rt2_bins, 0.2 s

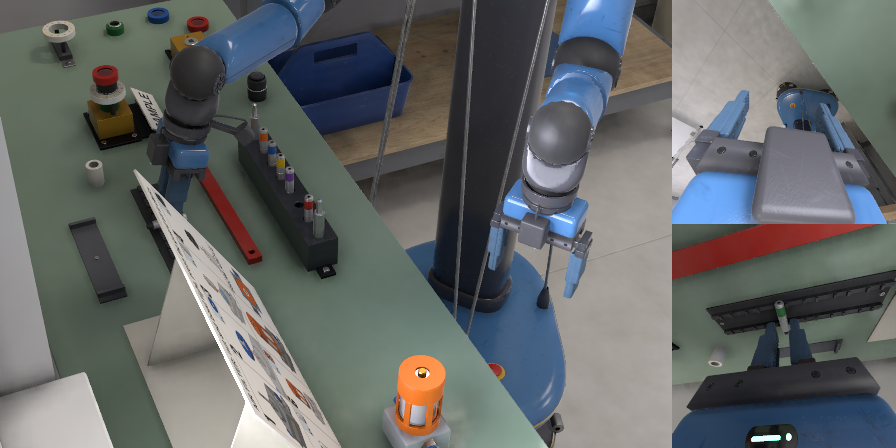R 576 -247 905, 20 -16 -97, 61 80 0, 19. L 520 299 981, 0 0 -100, 0 -100 0, 94. Base. Camera 1588 572 1980, -67 -35 -65, -49 87 2

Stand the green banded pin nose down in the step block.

0 127 128 126 128 128 128 203 128 128 128 128 128 128 0 128 128 128
